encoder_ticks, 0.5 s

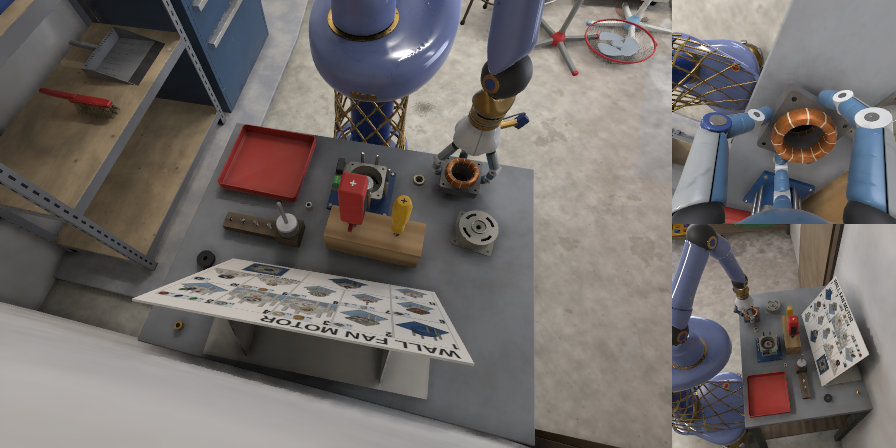R joints -48 41 1 124 -1 16 51, 301 279 32, 0 0 -100, 100 -3 0, 67, tips 0 -22 144, 47 23 146, -46 22 146. Torso joints 594. Base. Camera 800 142 688, -41 -14 -90, -23 97 -5
1499,2512,2057,3455,2037,2227,2633,67,0,-22,144,47,23,146,-46,22,146,594,0,0,2048

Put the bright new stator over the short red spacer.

1504,2475,2061,3462,2038,2258,2630,52,0,-2,133,-2,5,128,2,5,129,594,0,0,2048
